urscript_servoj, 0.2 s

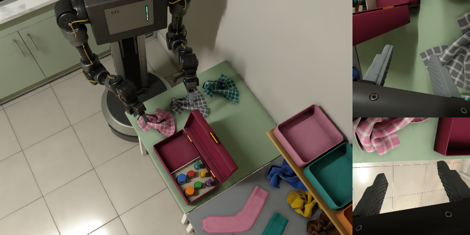R joints 9 -3 -26 119 2 -106 -96, 461 -74 154, 34 16 -93, 79 49 37, 71. L joints -4 -2 -7 134 -3 -95 -89, 450 199 176, 57 -9 -82, -81 12 -58, 51. Torso joints 845. Base. Camera 1164 -179 1753, -37 16 -91, 32 95 3
servoj([0.1552, -0.0573, -0.4600, 2.0683, 0.0268, -1.8538, -1.6774]) # right
rq_move(90) # right
servoj([-0.0658, -0.0295, -0.1182, 2.3307, -0.0546, -1.6555, -1.5585]) # left
rq_move(137) # left
set_torso([0.845])
set_base([0.000, 0.000, 0.0000])

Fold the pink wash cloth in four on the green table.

servoj([0.1870, -0.0790, -0.4646, 1.9348, 0.0235, -1.8857, -1.6689]) # right
rq_move(117) # right
set_base([0.000, 0.000, 0.0006])
